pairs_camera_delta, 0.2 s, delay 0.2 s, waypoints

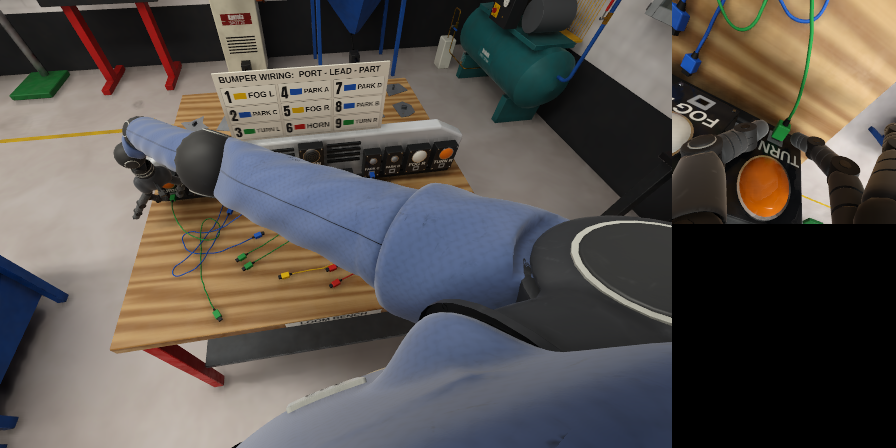R -607 -97 1092, -7 38 92, -82 51 -27, 83, tips 0 -32 176, 15 126 155, -15 20 179. Base. Head -30 53. Camera 1753, 0 -60 -80

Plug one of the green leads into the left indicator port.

position x=+3 y=-2 z=+0 rotation rx=-0.4 ry=-0.4 rz=-0.1 grip=-3 thumb thumb_x=+0 thumb_y=+3 thumb_z=+3 index index_x=+0 index_y=+0 index_z=+0 middle middle_x=+0 middle_y=-1 middle_z=+0 | base forward=+0 left=+0 turn_left=-0.1
